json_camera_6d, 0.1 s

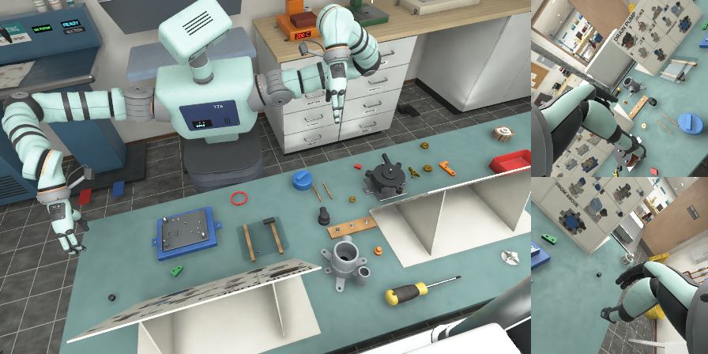R -463 155 722, 8 67 74, 22 71 -67, 48, tips 13 9 104, 18 69 105, 4 70 105. L 177 -180 753, 8 67 74, -9 -73 67, 60, tips 13 10 103, 13 -88 104, 5 -37 63. Base. Camera 738, -8 -67 -74
{"right": {"position": [-0.463, 0.155, 0.722], "rotation": [0.973, -0.215, 0.087, 0.218, 0.713, -0.666], "gripper": 0.048, "thumb": [0.013, 0.009, 0.104], "index": [0.018, 0.069, 0.105], "middle": [0.004, 0.070, 0.105]}, "left": {"position": [0.177, -0.180, 0.753], "rotation": [-0.993, 0.120, 0.000, -0.088, -0.734, 0.673], "gripper": 0.060, "thumb": [0.013, 0.010, 0.103], "index": [0.013, -0.088, 0.104], "middle": [0.005, -0.037, 0.063]}, "base": [0.000, 0.000, 0.000]}

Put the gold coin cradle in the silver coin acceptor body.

{"right": {"position": [-0.463, 0.155, 0.722], "rotation": [0.973, -0.215, 0.087, 0.218, 0.713, -0.666], "gripper": 0.048, "thumb": [0.013, 0.009, 0.104], "index": [0.018, 0.069, 0.105], "middle": [0.004, 0.070, 0.105]}, "left": {"position": [0.178, -0.173, 0.752], "rotation": [-0.991, 0.131, -0.026, -0.115, -0.740, 0.662], "gripper": 0.061, "thumb": [0.013, 0.010, 0.103], "index": [0.013, -0.089, 0.104], "middle": [0.005, -0.036, 0.063]}, "base": [0.000, 0.000, 0.000]}
